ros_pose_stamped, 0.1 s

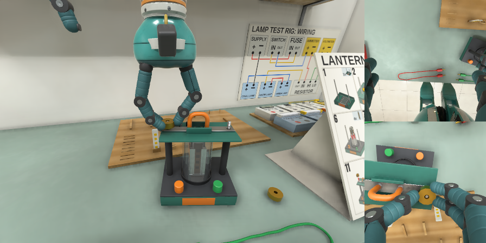R 433 -67 977, 0 0 -100, 10 99 0, 15, tips 0 -16 145, 12 15 146, -12 17 147. L 461 129 1123, 0 0 -100, 0 -100 0, 126, tips 0 75 145, 12 -74 147, -12 -74 147. Base. Head -16 24. Camera 197 -25 1078, 88 -25 -41, -27 -96 0
right_pose: {position: {x: 0.4333, y: -0.0674, z: 0.9770}, orientation: {x: 0.052, y: 0.999, z: -0.001, w: 0.001}}
right_gripper: {position: 0.0150}
right_thumb: {thumb_x: 0.0000, thumb_y: -0.0164, thumb_z: 0.1449}
right_index: {index_x: 0.0115, index_y: 0.0146, index_z: 0.1462}
right_middle: {middle_x: -0.0115, middle_y: 0.0166, middle_z: 0.1467}
left_pose: {position: {x: 0.4610, y: 0.1295, z: 1.1234}, orientation: {x: 1.000, y: 0.000, z: 0.002, w: 0.001}}
left_gripper: {position: 0.1261}
left_thumb: {thumb_x: 0.0000, thumb_y: 0.0751, thumb_z: 0.1454}
left_index: {index_x: 0.0115, index_y: -0.0741, index_z: 0.1465}
left_middle: {middle_x: -0.0115, middle_y: -0.0741, middle_z: 0.1465}
base: {forward: 0.0000, left: 0.0000, turn_left: 0.000}
head: {pan: -0.278, tilt: 0.419}

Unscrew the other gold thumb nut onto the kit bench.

right_pose: {position: {x: 0.4332, y: -0.0679, z: 0.9768}, orientation: {x: -0.212, y: 0.977, z: 0.000, w: 0.002}}
right_gripper: {position: 0.0000}
right_thumb: {thumb_x: 0.0000, thumb_y: -0.0054, thumb_z: 0.1401}
right_index: {index_x: 0.0115, index_y: 0.0063, index_z: 0.1432}
right_middle: {middle_x: -0.0115, middle_y: 0.0060, middle_z: 0.1427}
left_pose: {position: {x: 0.4609, y: 0.1294, z: 1.1229}, orientation: {x: 1.000, y: 0.000, z: 0.001, w: 0.001}}
head: {pan: -0.277, tilt: 0.418}
